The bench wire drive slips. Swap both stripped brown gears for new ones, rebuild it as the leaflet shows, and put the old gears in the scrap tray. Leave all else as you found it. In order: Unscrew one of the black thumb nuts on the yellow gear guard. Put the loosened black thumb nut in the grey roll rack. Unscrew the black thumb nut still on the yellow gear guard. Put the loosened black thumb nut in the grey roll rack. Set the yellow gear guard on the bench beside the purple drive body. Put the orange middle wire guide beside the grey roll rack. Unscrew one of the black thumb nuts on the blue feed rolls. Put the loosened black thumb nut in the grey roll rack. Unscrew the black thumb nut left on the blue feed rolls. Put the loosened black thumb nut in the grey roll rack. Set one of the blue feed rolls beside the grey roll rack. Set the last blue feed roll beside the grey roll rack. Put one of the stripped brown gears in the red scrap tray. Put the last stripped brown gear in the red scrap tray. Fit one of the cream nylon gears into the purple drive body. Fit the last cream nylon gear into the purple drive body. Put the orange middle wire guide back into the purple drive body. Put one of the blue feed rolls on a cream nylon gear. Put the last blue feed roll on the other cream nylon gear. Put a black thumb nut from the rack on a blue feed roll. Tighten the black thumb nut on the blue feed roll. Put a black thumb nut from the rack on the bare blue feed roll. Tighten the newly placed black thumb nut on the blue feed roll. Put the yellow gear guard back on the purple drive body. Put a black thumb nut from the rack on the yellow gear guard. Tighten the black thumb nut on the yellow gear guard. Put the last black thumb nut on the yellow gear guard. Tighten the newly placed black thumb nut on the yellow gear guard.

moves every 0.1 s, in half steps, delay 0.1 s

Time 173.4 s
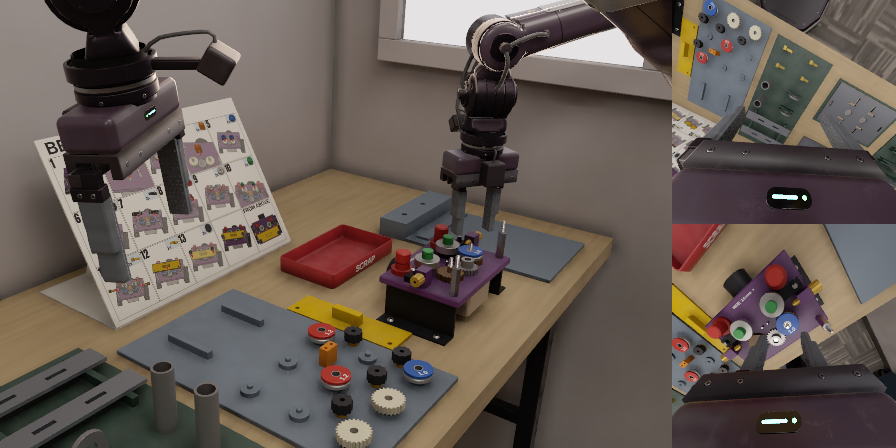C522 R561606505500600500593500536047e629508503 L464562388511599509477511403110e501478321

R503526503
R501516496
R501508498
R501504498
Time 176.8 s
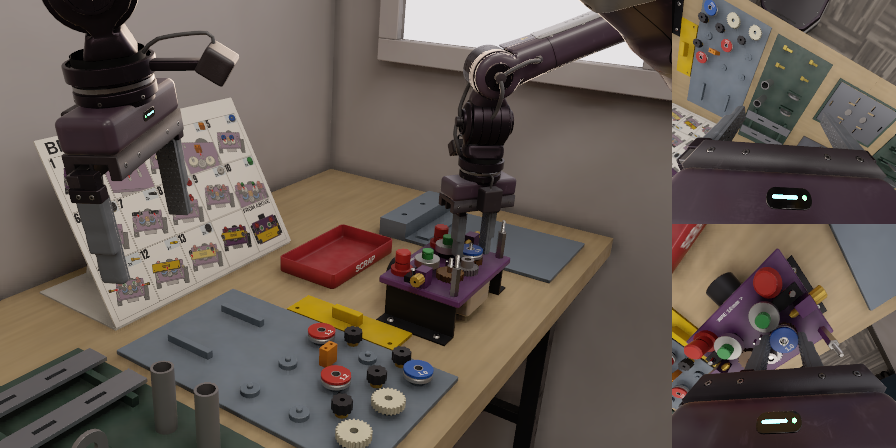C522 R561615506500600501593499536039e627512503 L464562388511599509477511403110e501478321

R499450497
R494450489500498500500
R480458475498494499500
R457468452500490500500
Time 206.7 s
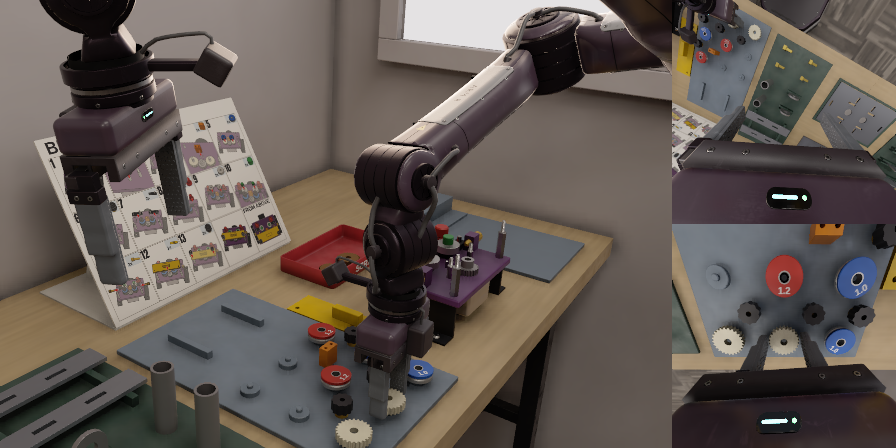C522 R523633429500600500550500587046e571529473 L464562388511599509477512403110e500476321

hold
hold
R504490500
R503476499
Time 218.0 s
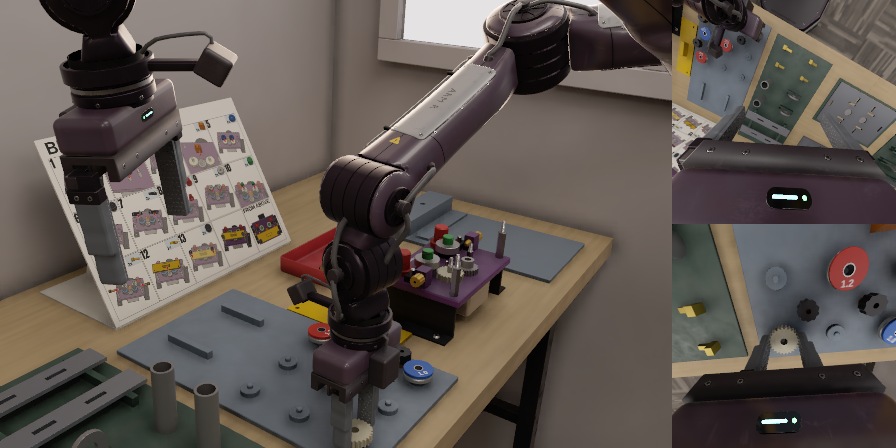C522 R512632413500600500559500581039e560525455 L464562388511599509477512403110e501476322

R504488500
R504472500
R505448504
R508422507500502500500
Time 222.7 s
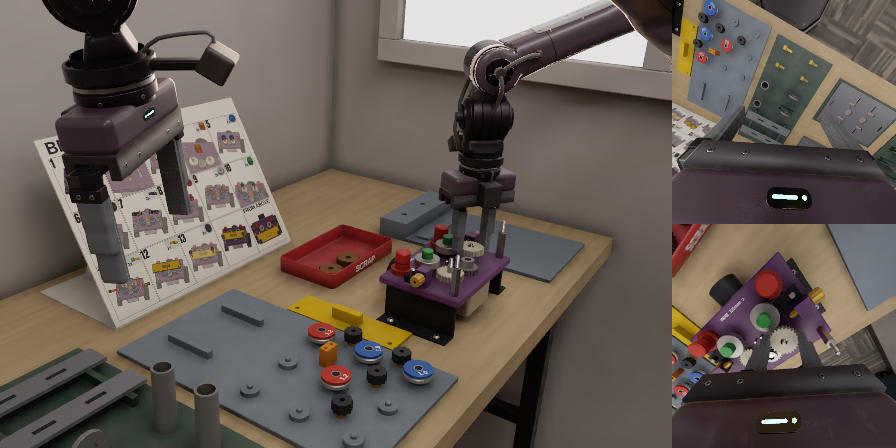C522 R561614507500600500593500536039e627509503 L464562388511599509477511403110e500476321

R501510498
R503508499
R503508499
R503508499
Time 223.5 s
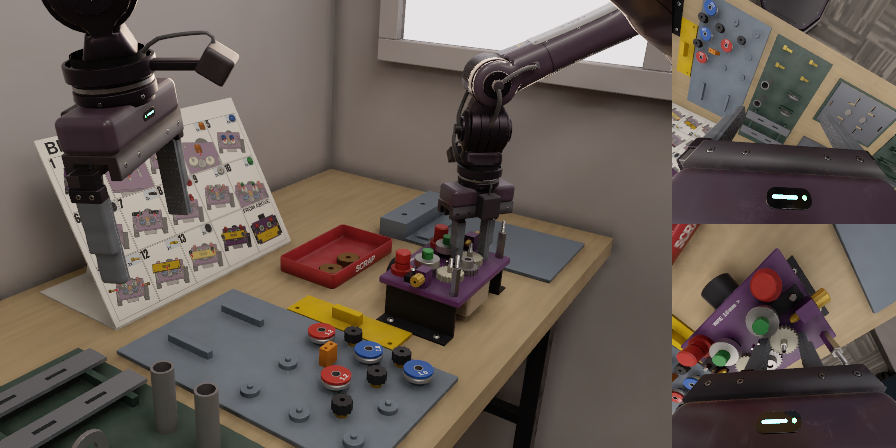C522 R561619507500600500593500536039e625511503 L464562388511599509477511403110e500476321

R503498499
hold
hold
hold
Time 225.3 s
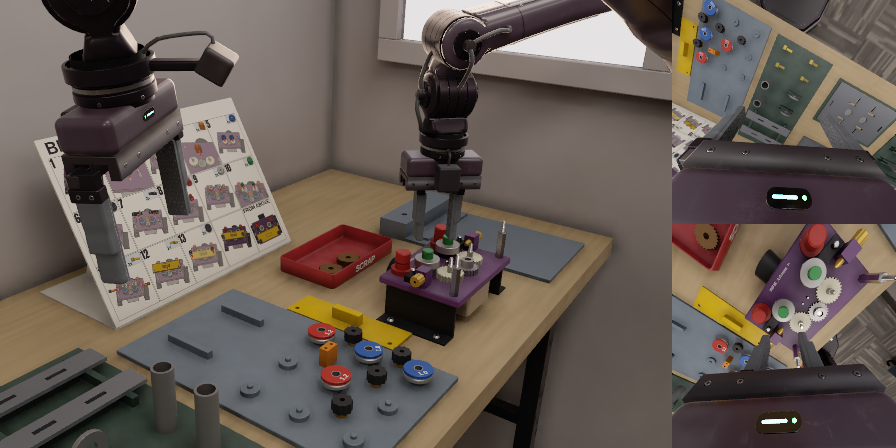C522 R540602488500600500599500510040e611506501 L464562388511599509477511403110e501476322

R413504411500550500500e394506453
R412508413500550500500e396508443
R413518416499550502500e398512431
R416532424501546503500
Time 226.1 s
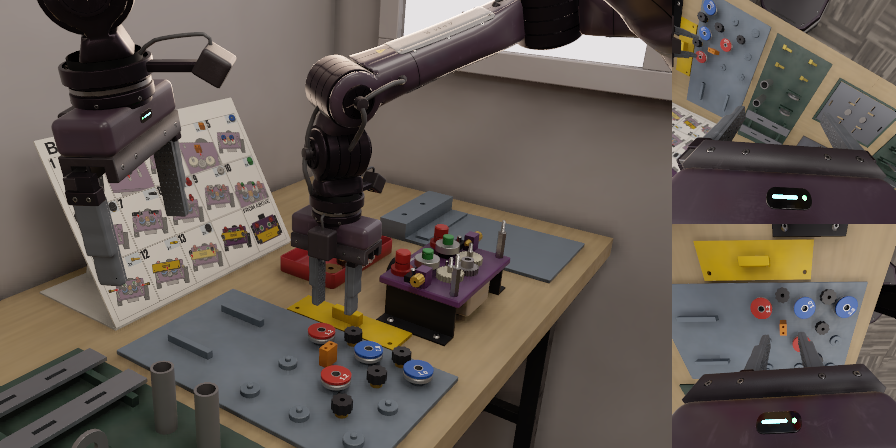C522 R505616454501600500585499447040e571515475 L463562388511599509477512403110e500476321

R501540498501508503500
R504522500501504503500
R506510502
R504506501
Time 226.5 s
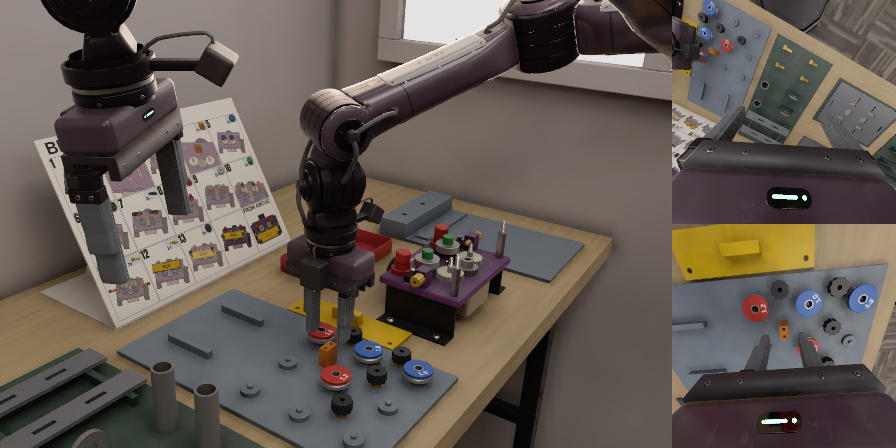C522 R504624453500600500582500442040e568522471 L464562388511599509477511403110e500476321

R504504501
hold
hold
R504498500
hold
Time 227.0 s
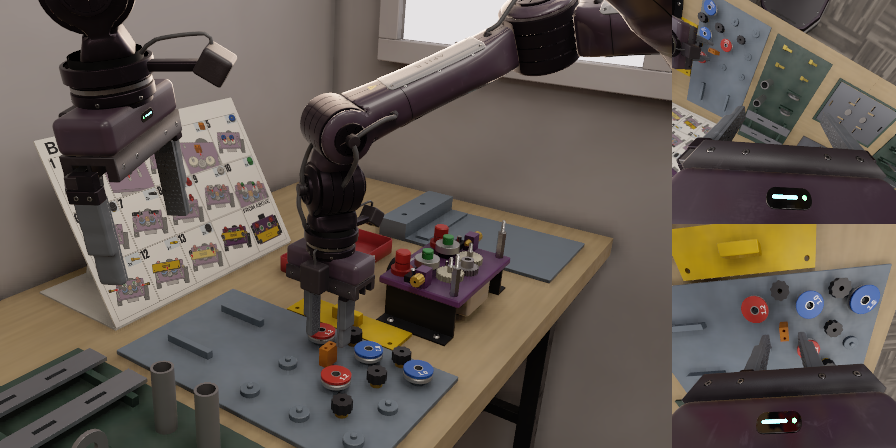C522 R504625454500600500582500442040e569523471 L464562388511599509477512403110e500476321

hold
R506498502
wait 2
R504510500e496516494 Le501510509
R504522500
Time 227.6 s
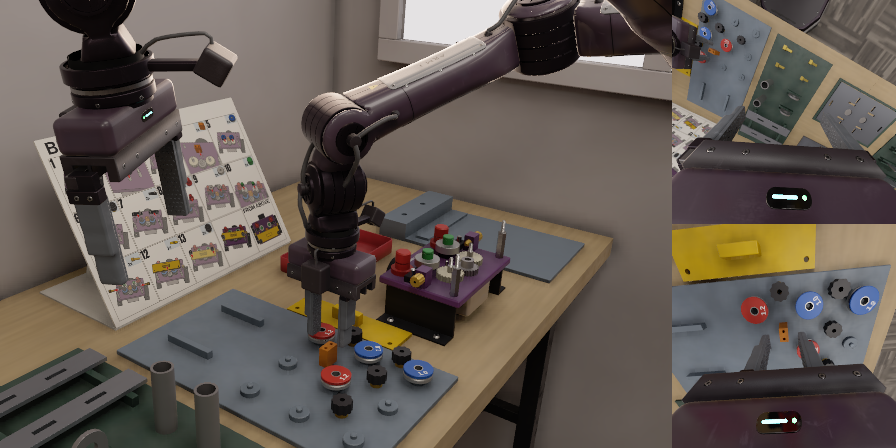C522 R504625454500600500582500442040e569524471 L464562388511599509477512403110e501477321

R503526499
R502522501
R504516500
hold
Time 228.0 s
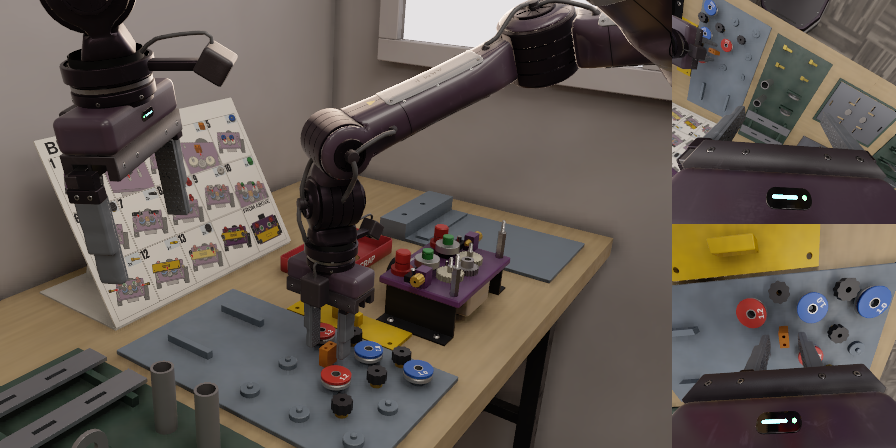C522 R504631454500600500582500442040e568527470 L463562388511599509477512403110e501477321

R504500501
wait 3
R504498501500500500469
hold
hold
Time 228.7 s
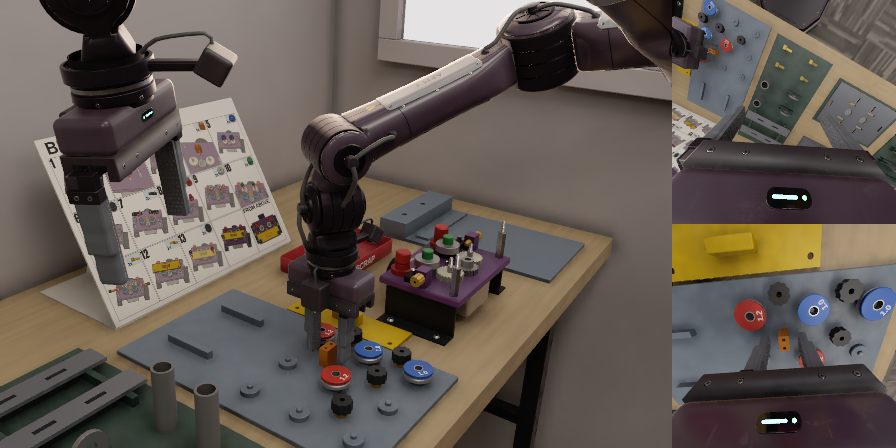C522 R504631454500600500582500442040e568527470 L464562388511599509477512403110e501477321

R503498499
hold
hold
hold
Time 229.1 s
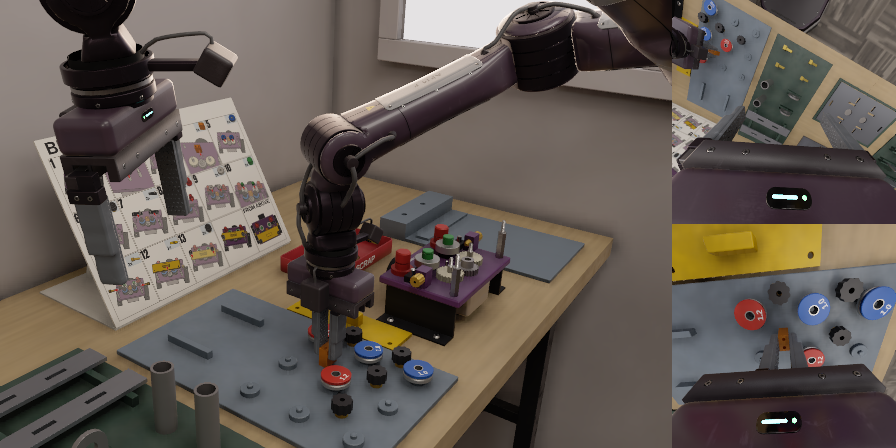C522 R504631454500600500582500442014e568527469 L464562388511599509477512403110e501477321

hold
R504488500
R506470502
R507442505
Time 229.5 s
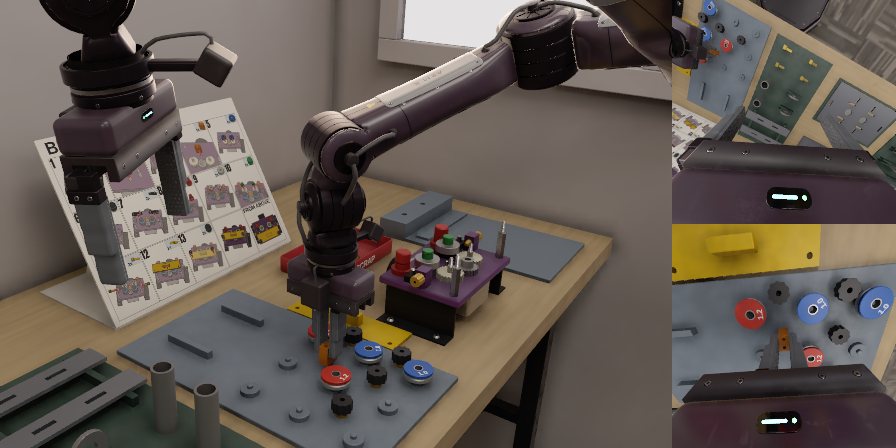C522 R504630454500600500582500442014e568527470 L463562388511599509477512403110e501477321

R510412508
R522396522e521436534
R543396539e536418545
R563410558e553416551
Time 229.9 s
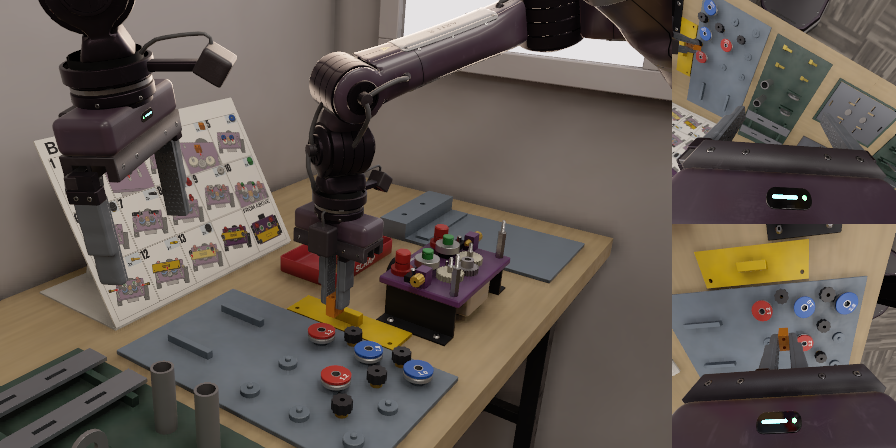C522 R507610457500600500582501442014e572516477 L463562388511599509477512403110e501477321

R582430576e575436560
R592456588e588462561
R596478594e591478553
R598490595
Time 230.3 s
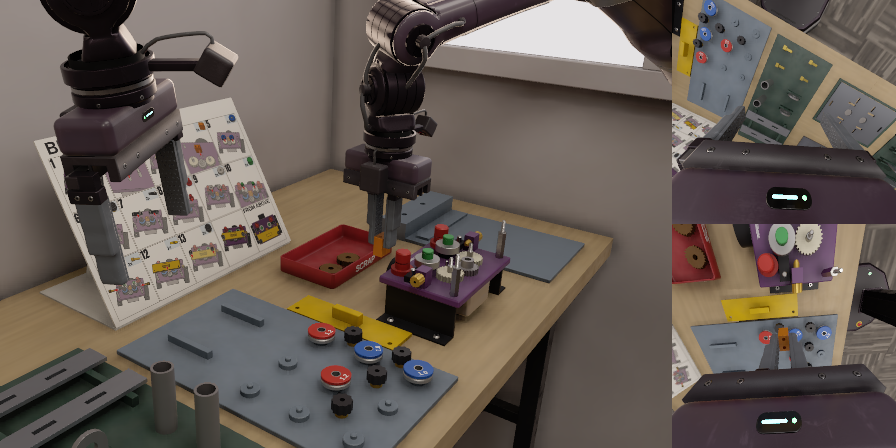C522 R525597475500600500582500442014e589502491 L464562388511599509477512403110e501477321

R602496595
R598502589
R587510580
R562528559
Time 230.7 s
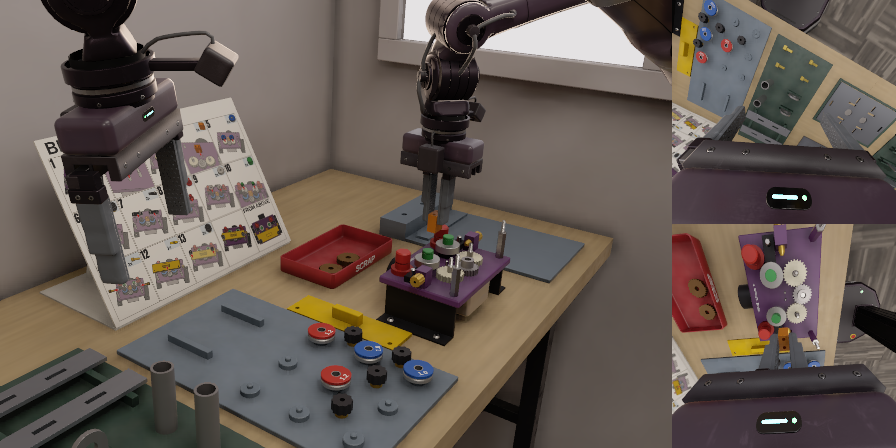C522 R546597495500600500582500442014e613501500 L464562388511599509477511403110e501477321

R539550533
R518558514
R507550505
R501534498
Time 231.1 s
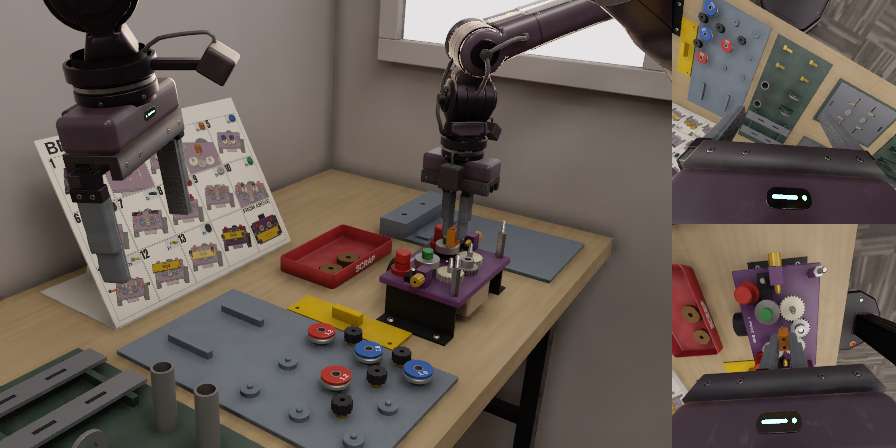C522 R553608503501600500582499442014e620505502 L464562388511599509477511403110e501477322

R499516497
R499506497
R501504496
R501502498
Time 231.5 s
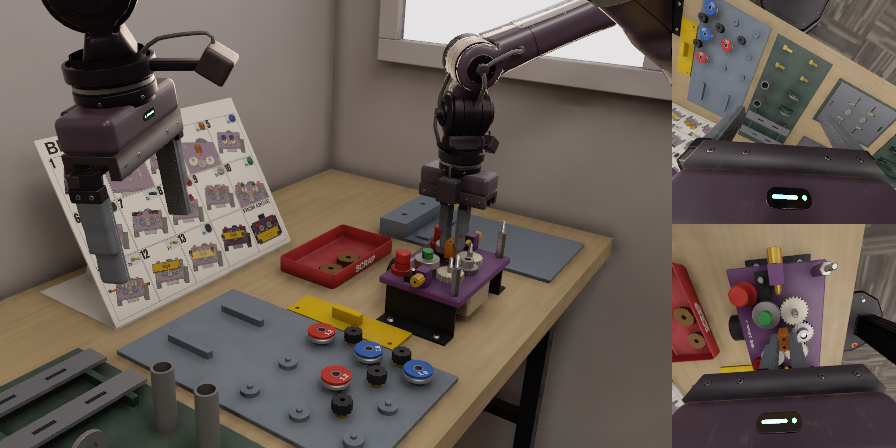C522 R553612502500600500582500442014e619508502 L464562388511599509477511403110e501477321

hold
hold
hold
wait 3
R499498497
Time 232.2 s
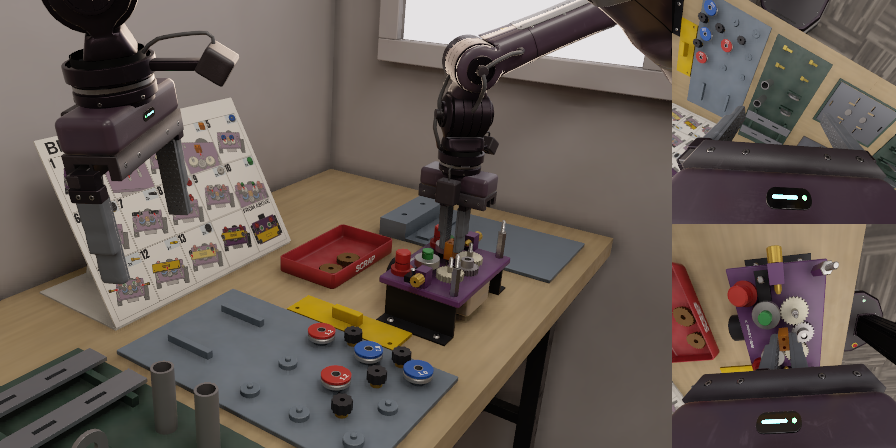C522 R553612502500600500582500442014e618508502 L464562388511599509477511403110e501477321

hold
hold
R503500499
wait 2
R501502498
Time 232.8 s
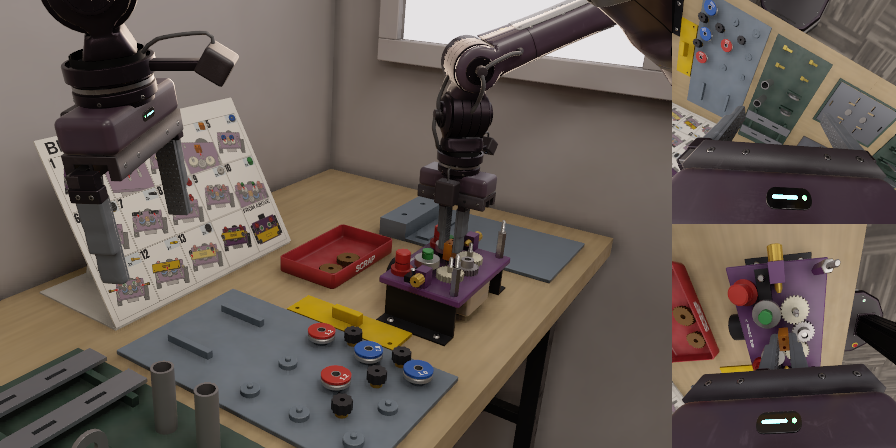C522 R552612502500600500582500442014e618508502 L464562388511599509477511403110e501477321

R499506497
R499508497
R501508498
R501510498
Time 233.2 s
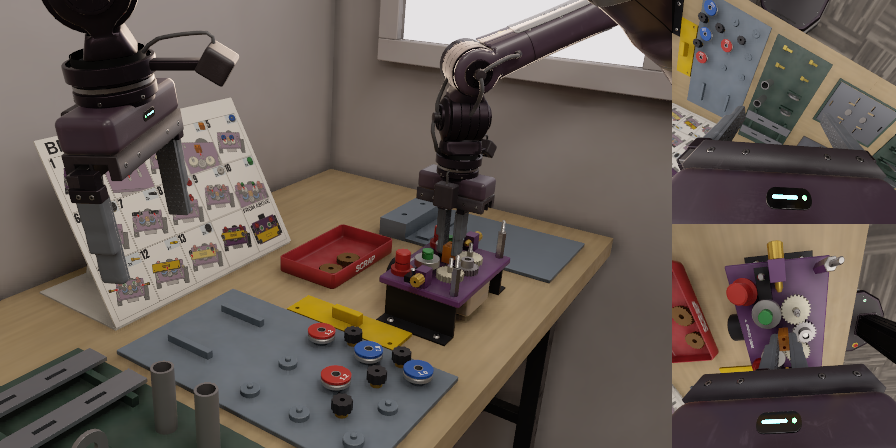C522 R552613502500600500582500442014e617509502 L464562388511599509477511403110e501477321

R500510496
R499506497
hold
hold
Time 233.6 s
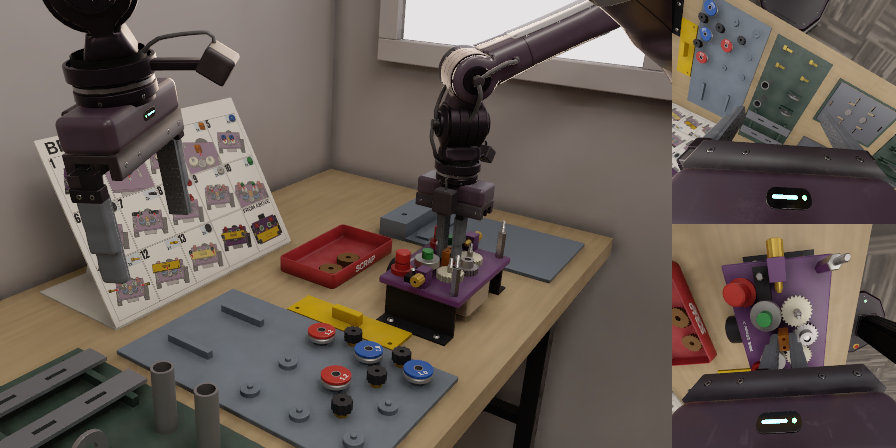C522 R552616502501600500582500442014e616510502 L464562388511599509477511403110e501477321

R499498497499500502514
R499498497499500502508
hold
hold
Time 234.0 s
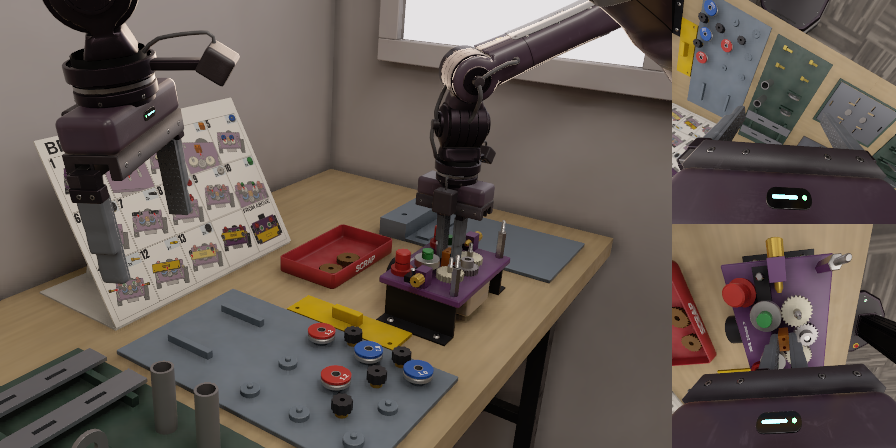C522 R552616502500600500582500442014e617510502 L464562388511599509477511403110e501477322

hold
hold
hold
R504492500
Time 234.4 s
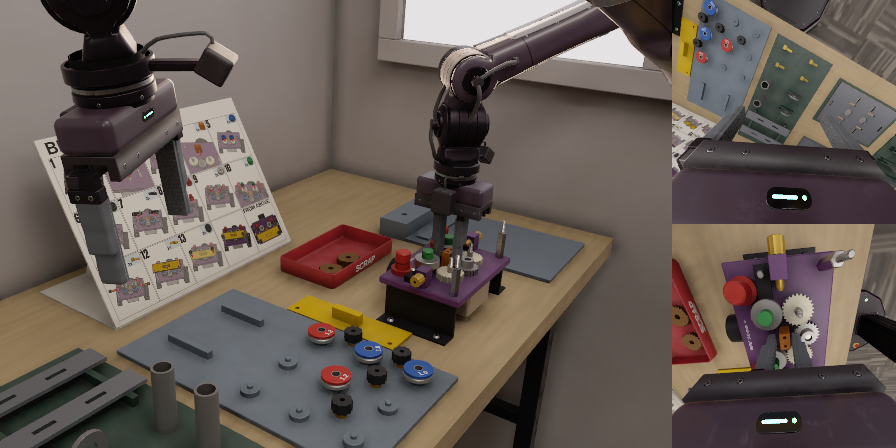C522 R551616502500600500582500442022e617510502 L464562388511599509477511403110e501477321

R504482501
R502472501
R503468499
R505476498
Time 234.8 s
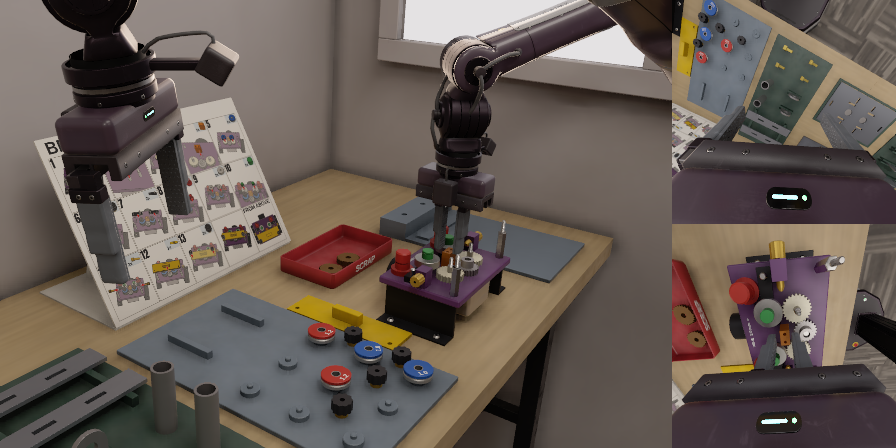C522 R551611502500600500582500442022e618508502 L464562388511599509477511403110e501477321

R504488500
R503496499
hold
R501500498500500500525
R500488496500498500500
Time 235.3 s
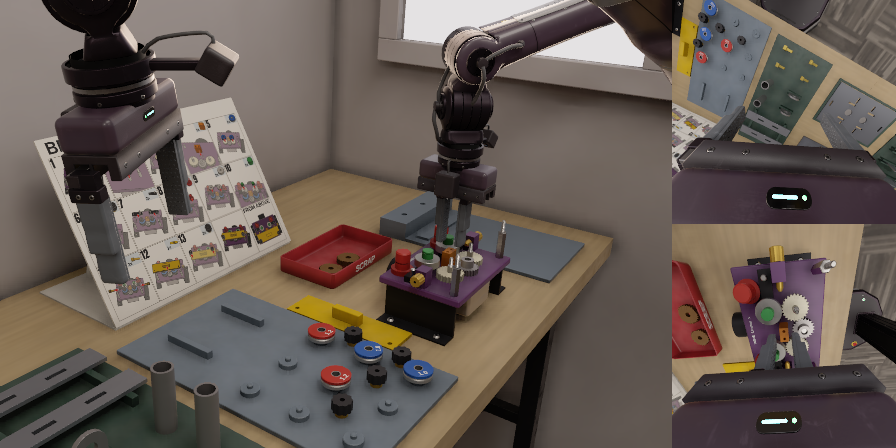C522 R552609502500600500582500442022e619507502 L464562388511599509477511403110e501477321

R499472491500496500500
R492464467500486500500e484482496
R482468432500472500500e473476493
R475476400500452500500
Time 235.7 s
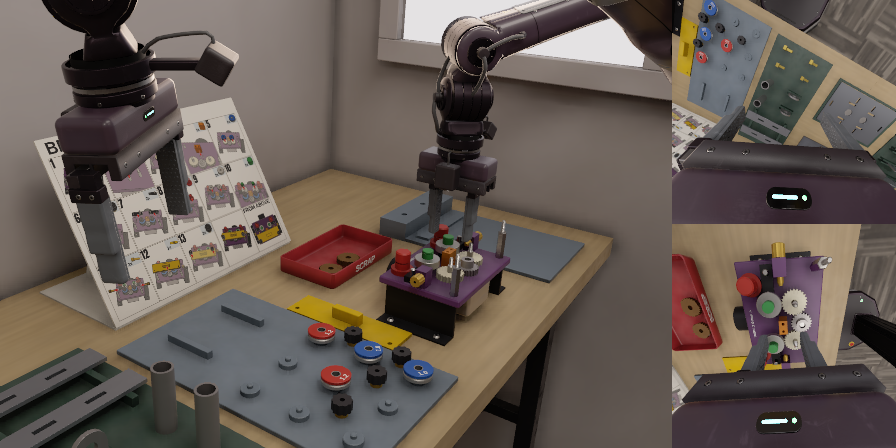C522 R551604499500600500585500447047e619505502 L464562388511599509477511403110e501477321

R473486379500432500500
R467492373500416500500
R461500370500404500500
R464518374500400500500e402494459
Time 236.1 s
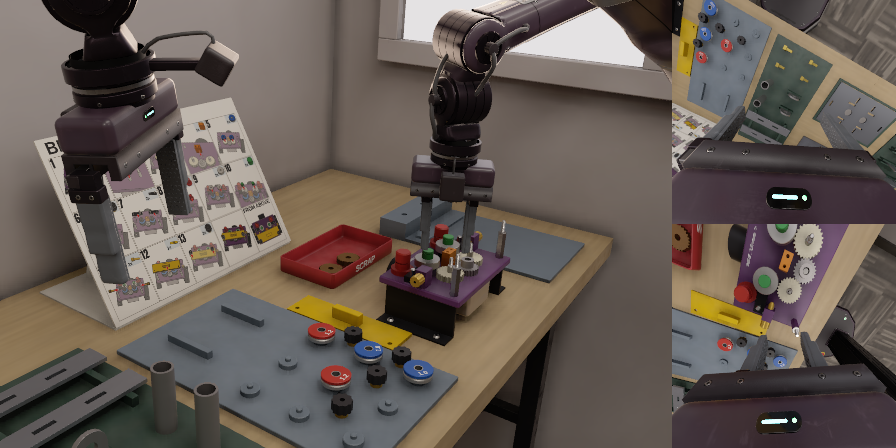C522 R544601474500600500600500494047e607501499 L464562388511599509477511403110e501477321

R472544381500402500500e400502449
R478568403500414500500e413524453
R485586436499430502500e431544457
R493584465499450502500
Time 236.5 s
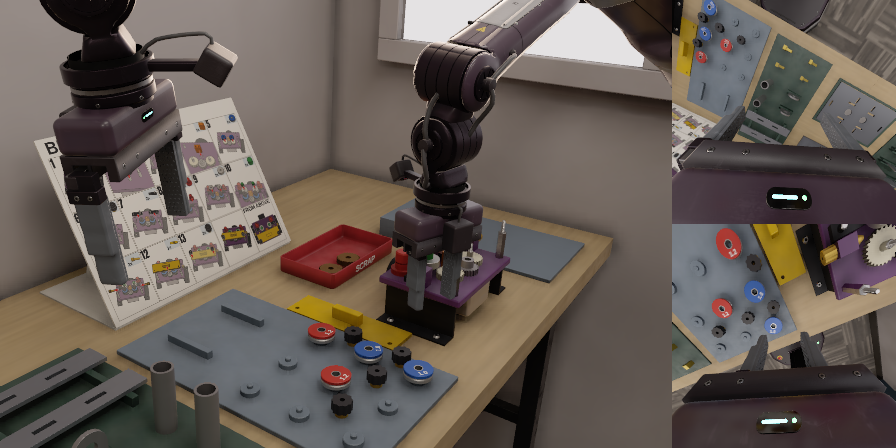C522 R537610449501600501578499563047e586503489 L463562388511599509477512403110e501477322

R501564487499470502500
R503540497499484502500
R504522501
R502510501
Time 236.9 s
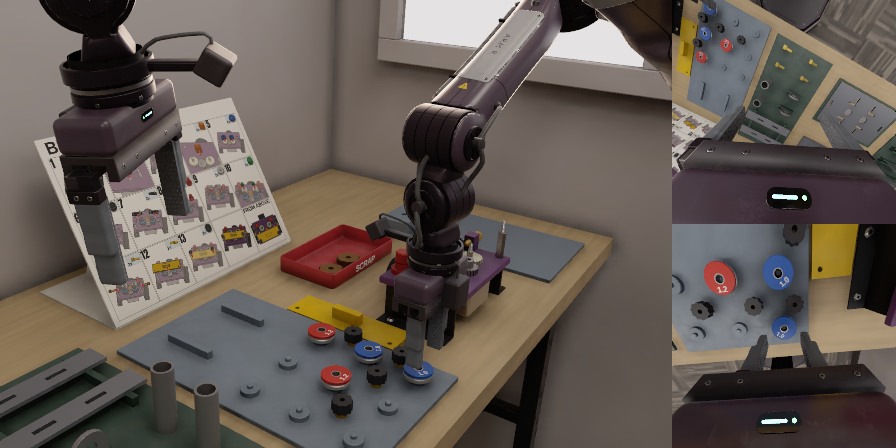C522 R536625444500600500557500582047e579511484 L464562388511599509477511403110e501477321

R503504499
R503502499
R502500501
hold
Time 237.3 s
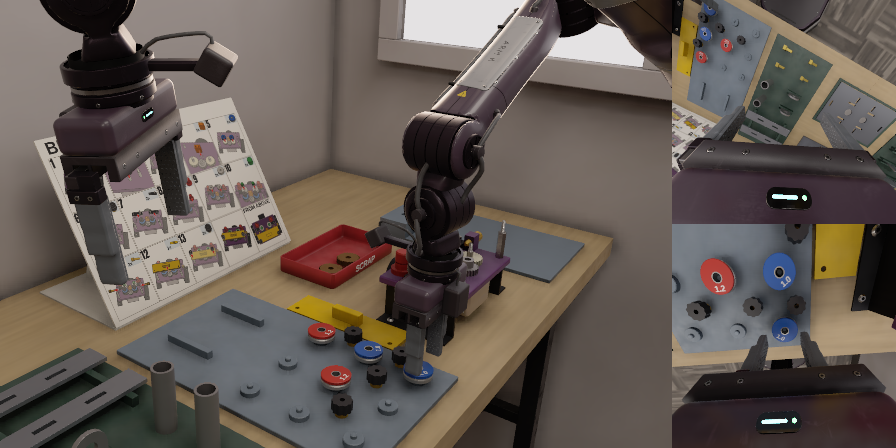C522 R535627443500600500557500582047e579512484 L464562388511599509477512403110e501477321

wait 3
R504498501
hold
R504500501
hold
hold
R502502501
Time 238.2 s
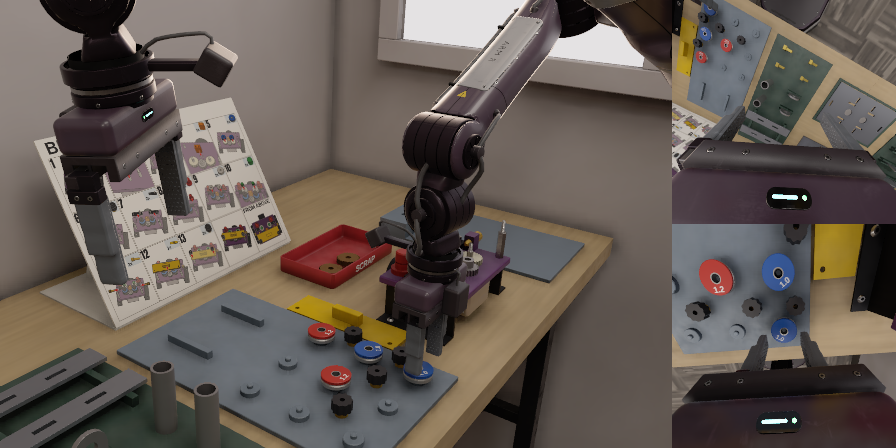C522 R535627444500600500557500582047e579512484 L464562388511599509477512403110e501477321

R501514503
R501524503e497524497
R503520503e502530501
Re507524505
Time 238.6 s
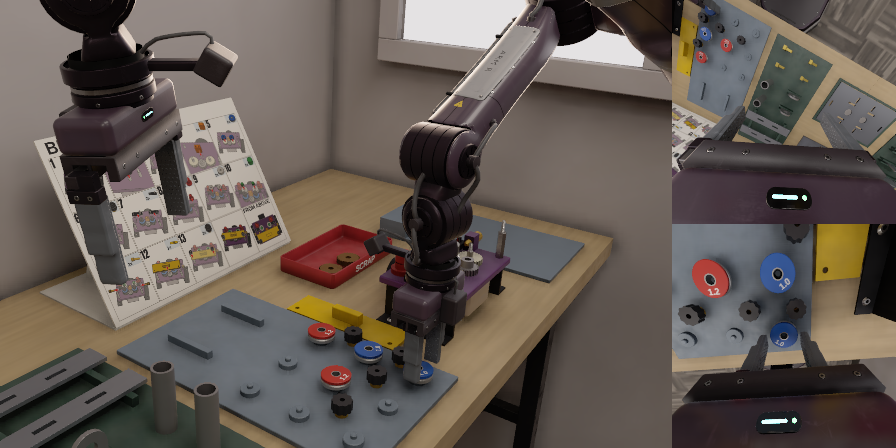C522 R535631444500600500557500582047e578514483 L464562388511599509477512403110e501477321

hold
hold
hold
R502500501
R502500501498500499497
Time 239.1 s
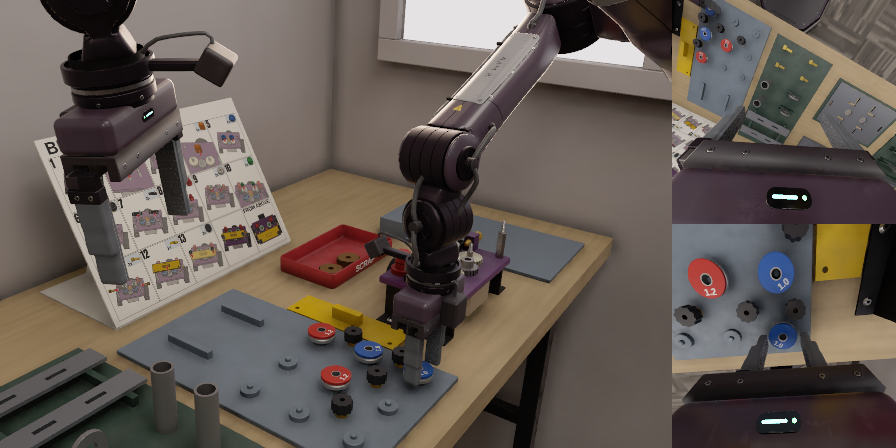C522 R535631444500600500557500582047e580517484 L464562388511599509477512403110e501477321

R502500501498500499497
hold
hold
hold
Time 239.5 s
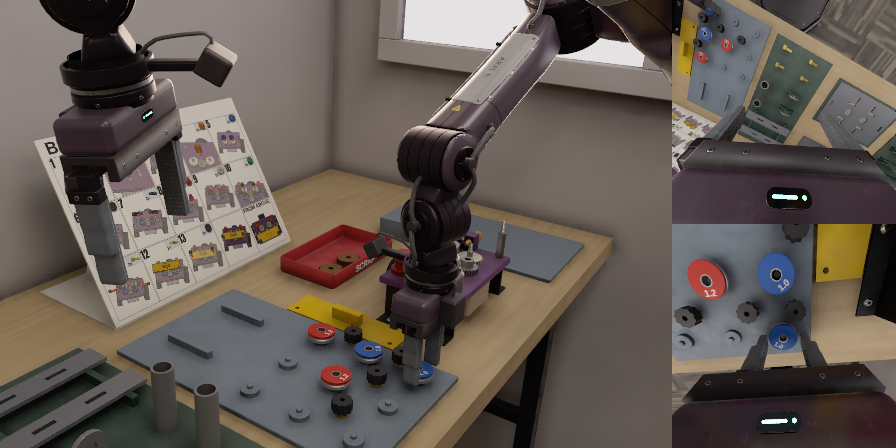C522 R535631444500600500557500582045e580517484 L464562388511599509477512403110e501477321

R504498500500500500497
hold
R502498501500500500497
hold
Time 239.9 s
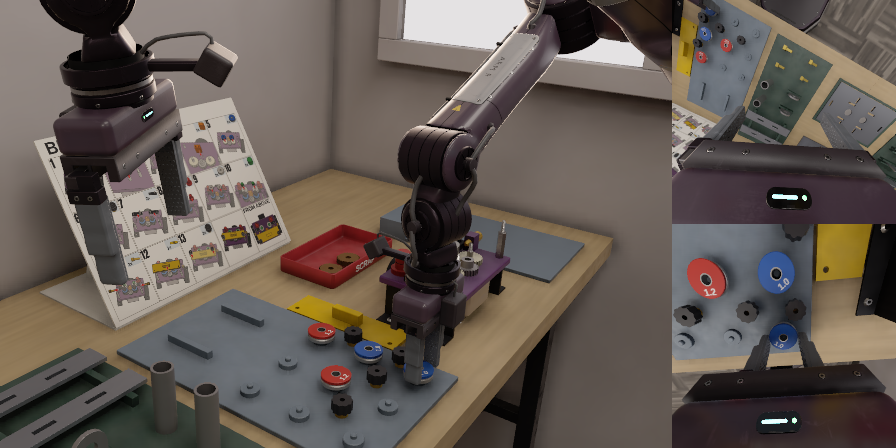C522 R535631444500600500557500582041e580517484 L464562388511599509477512403110e501477321

R502498501502500501497
hold
R502498501500500500497
R504496501500500500497
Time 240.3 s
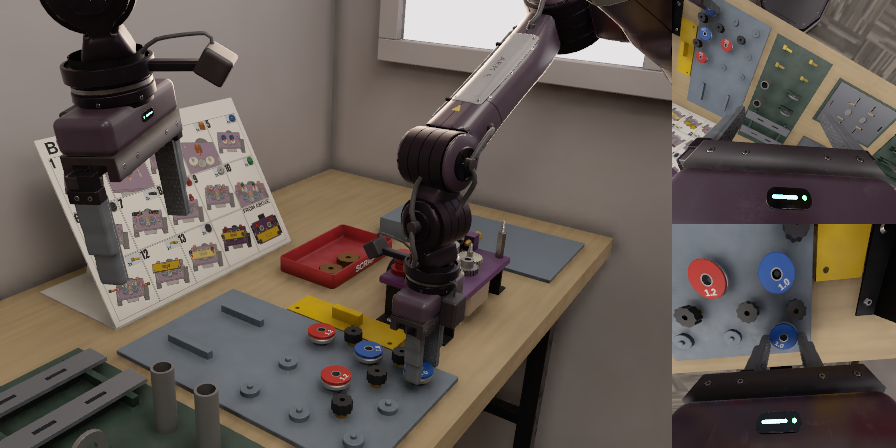C522 R535631444500600500557500582040e579517484 L464562388511599509477512403110e501477321

R504480500499500502497
R504458501499502502497
R502426505500506500497
R506400511500510500497
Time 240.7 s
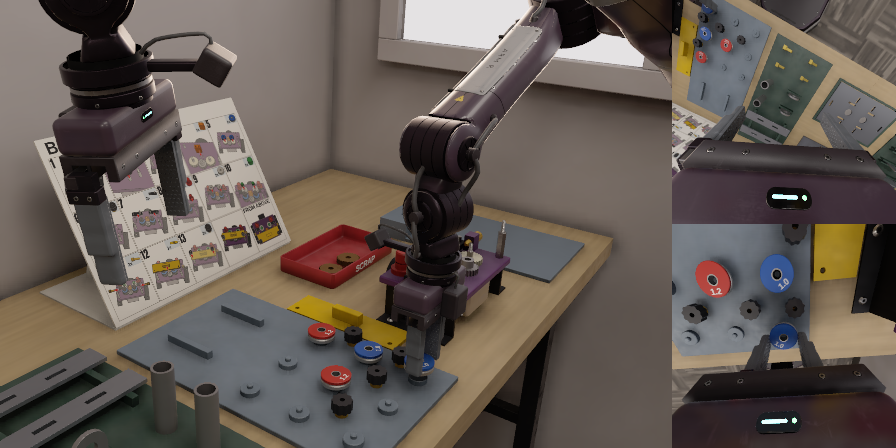C522 R535627444500600500558500581040e581515486 L463562388511599509477512403110e501477321

R513390533500522500497e542436525
R522396558501534498497
R531418584500546500497
R538444604500554500497
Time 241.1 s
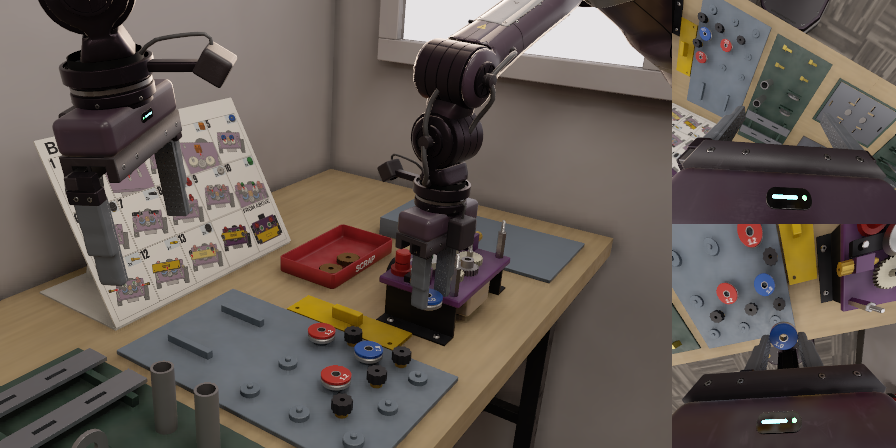C522 R537604452500600500571500571040e591502492 L464562388511599509477512403110e501477321

R545472615498556499497
R546494617498554499497e581506528
R543516608501544498500e560510517
R533530589503532499500e539516511
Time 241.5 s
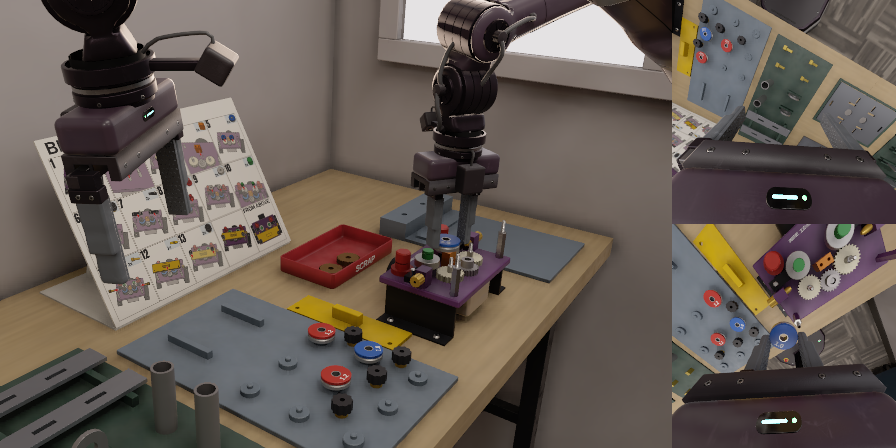C522 R546597476500600499593501536040e611500500 L464562388511599509477511403110e501477321

R519538555502520501500e513522505
R507540525e497520503
R503530508502502501500e487516499
R504516501e492506499
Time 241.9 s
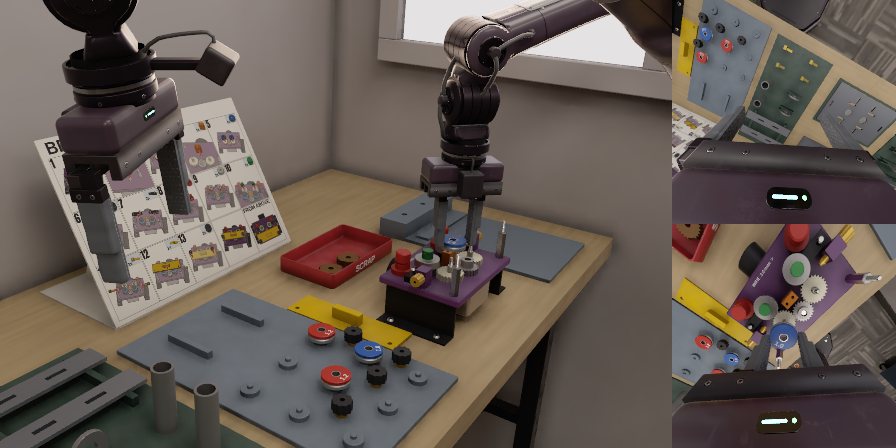C522 R551605490500600500598500520040e617504502 L464562388511599509477511403110e501477321

R503506499
R503502499
R503500499
hold
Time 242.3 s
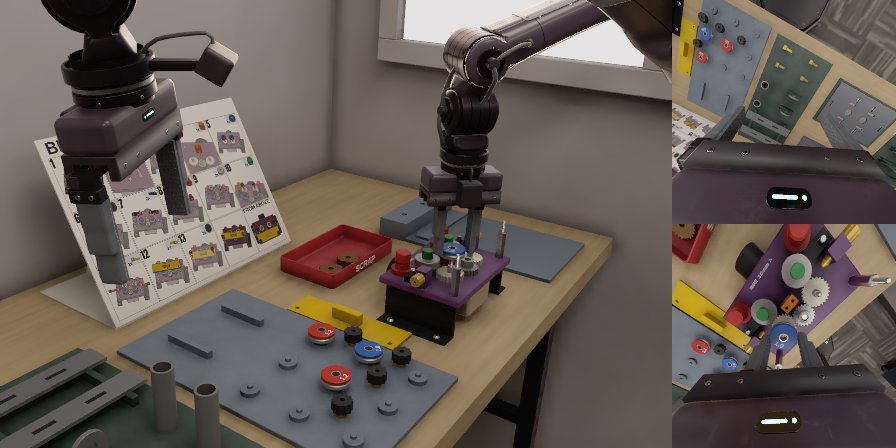C522 R551608490500600500598500519040e617505502 L464562388511599509477511403110e501477321

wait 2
R501498498
hold
R501498496
hold
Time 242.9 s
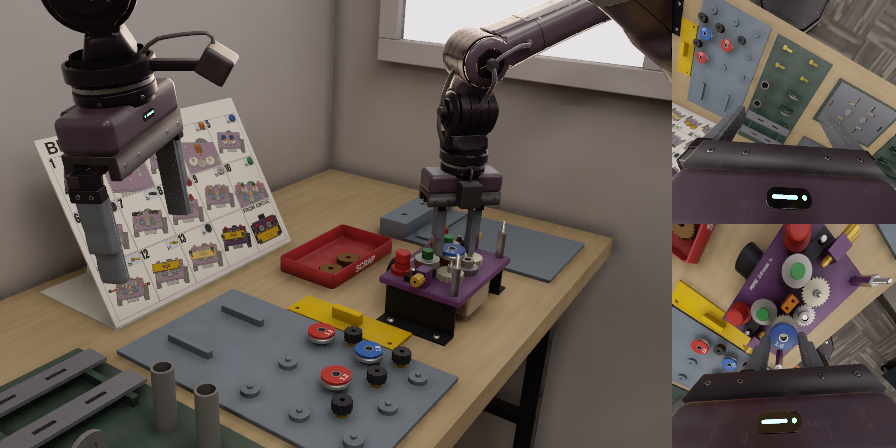C522 R551608490500600500598500519040e616505502 L464562388511599509477511403110e501477321

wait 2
R502500501
R504504501
R504508501
R502508501
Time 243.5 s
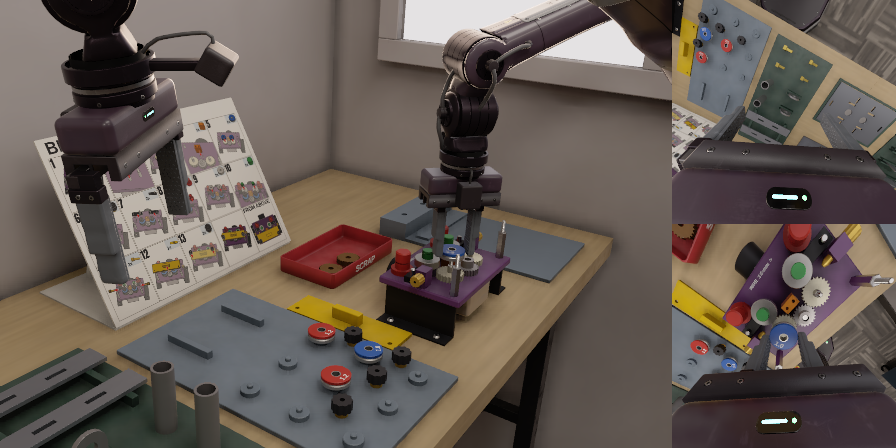C522 R551609491500600500598500519040e616505502 L464562388511599509477511403110e501477321

R503508499
R503508499
R501508498
R501508496
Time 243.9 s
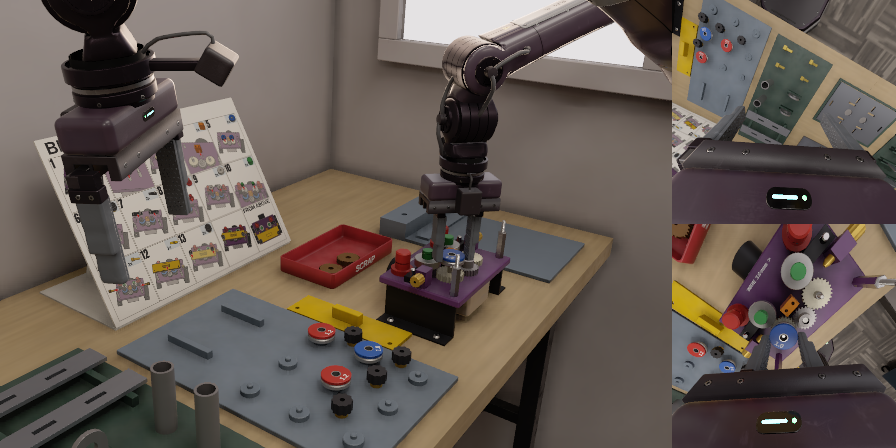C522 R551611491500600500598500519040e616506502 L464562388511599509477511403110e501477321

R503510497
R503510499
R500510500
R500506500
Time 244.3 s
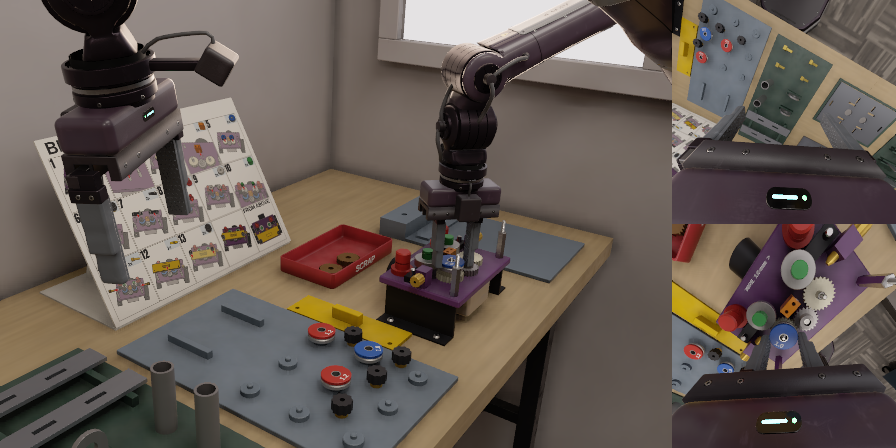C522 R551614491500600500598500519040e615507502 L464562388511599509477511403110e501477321

hold
hold
R500498500500500500514
R500498500500500500504
R500496500
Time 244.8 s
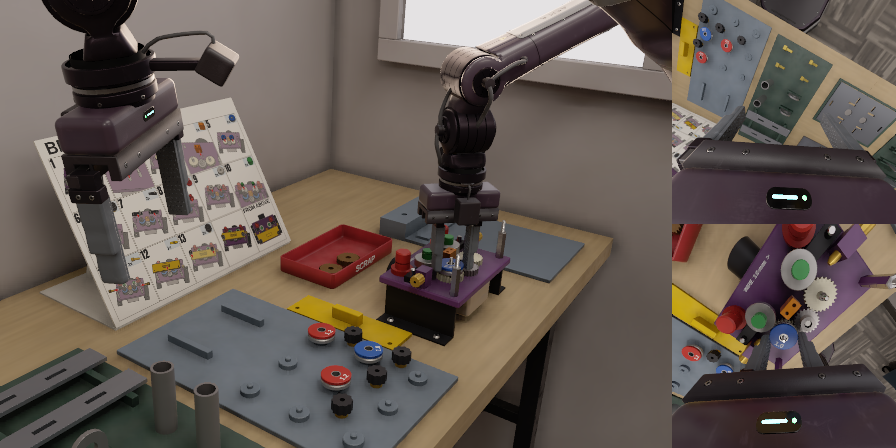C522 R551615491500600500598500519040e614508502 L464562388511599509477511403110e501477321

R501488498
R501476498
R505470498
R507468499
